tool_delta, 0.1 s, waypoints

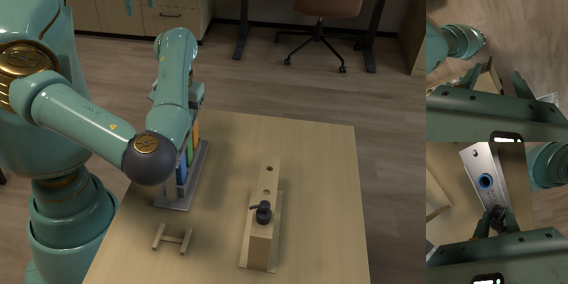R -81 610 766, -1 100 0, -95 -1 31, 31. L -223 483 1184, -9 99 9, 71 0 70, 68. Base. Camera 776, 0 66 75, 100 0 0

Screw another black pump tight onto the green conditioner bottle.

R500500500500500505490 L500501500500501500500 B500500500
